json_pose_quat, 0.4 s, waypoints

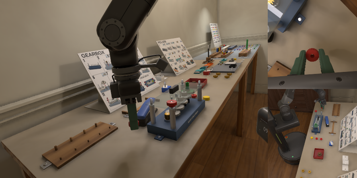R 509 -57 82, 0 0 -100, -20 98 0, 27. Base. Camera 437 336 287, 14 -95 -28, -99 -11 -12
{"arm": {"position": [0.509, -0.057, 0.082], "rotation": [0.002, -0.102, 0.995, -0.001], "gripper": 0.027}, "base": [0.000, 0.000, 0.000]}

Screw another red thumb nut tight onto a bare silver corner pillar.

{"arm": {"position": [0.499, -0.073, 0.132], "rotation": [0.002, -0.506, 0.863, 0.001], "gripper": 0.016}}
